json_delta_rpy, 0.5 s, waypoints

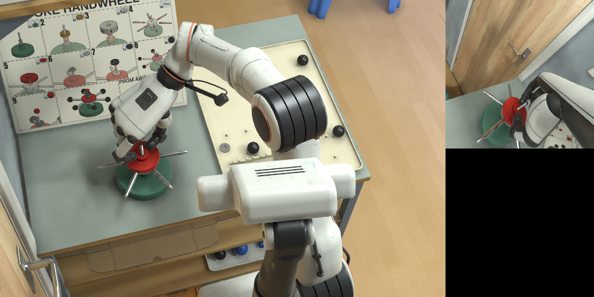R 503 229 997, 0 17 -99, -42 89 15, 14, tips 25 41 154, 25 89 156, 9 63 89, -14 61 80, -32 59 73. Base. Camera -352 344 2333, 51 -19 -84, -30 -95 3

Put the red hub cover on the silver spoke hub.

{"arm": {"position": {"x": -0.3, "y": -0.3, "z": -0.9}, "rotation": {"roll": -0.1, "pitch": 0.0, "yaw": 0.1}, "grip": 0.22, "thumb": {"thumb_x": -1.7, "thumb_y": -12.2, "thumb_z": 1.4}, "index": {"index_x": -1.0, "index_y": 10.1, "index_z": 0.0}, "middle": {"middle_x": 0.0, "middle_y": -2.1, "middle_z": 13.3}, "ring": {"ring_x": 0.1, "ring_y": -3.3, "ring_z": 11.8}, "little": {"little_x": 1.7, "little_y": -3.7, "little_z": 10.1}}}
